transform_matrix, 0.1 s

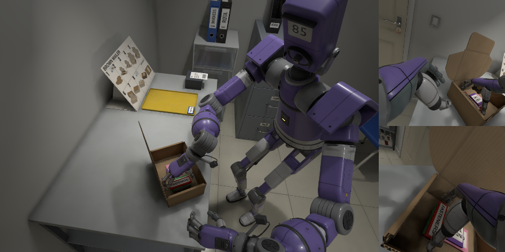R 575 44 41, 0 0 -100, 100 0 0, 96, tips 15 -13 123, 24 105 124, 6 106 126, -10 40 66. L 575 237 141, -6 -81 -59, -97 17 -14, 40, tips 15 -19 125, 22 -75 125, 4 -74 125, -13 -75 122. Base. Camera 740 446 805, -31 -63 -71, -92 39 4
right matrix: 0.002 1.000 0.002 0.575 1.000 -0.002 -0.003 0.044 -0.003 0.002 -1.000 0.041; gripper: 0.096; thumb: 0.015 -0.013 0.123; index: 0.024 0.105 0.124; middle: 0.006 0.106 0.126; ring: -0.010 0.040 0.066
left matrix: -0.214 -0.975 -0.060 0.575 -0.566 0.174 -0.806 0.237 0.796 -0.139 -0.589 0.141; gripper: 0.040; thumb: 0.015 -0.019 0.125; index: 0.022 -0.075 0.125; middle: 0.004 -0.074 0.125; ring: -0.013 -0.075 0.122
base: 0.000 0.000 0.000

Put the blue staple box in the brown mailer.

right matrix: 0.002 1.000 0.002 0.576 1.000 -0.002 -0.003 0.044 -0.003 0.002 -1.000 0.065; index: 0.024 0.105 0.125
